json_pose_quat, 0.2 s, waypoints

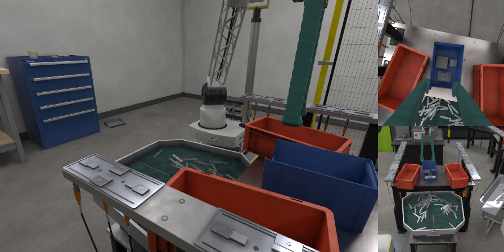R 703 620 346, 1 1 -100, 100 8 1, 80. Camera 1304 721 510, -75 -56 -36, -61 80 1
{"arm": {"position": [0.703, 0.620, 0.346], "rotation": [0.000, -0.678, -0.735, -0.005], "gripper": 0.080}}

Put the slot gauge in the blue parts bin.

{"arm": {"position": [0.690, 0.608, 0.358], "rotation": [0.000, -0.678, -0.735, -0.001], "gripper": 0.116}}
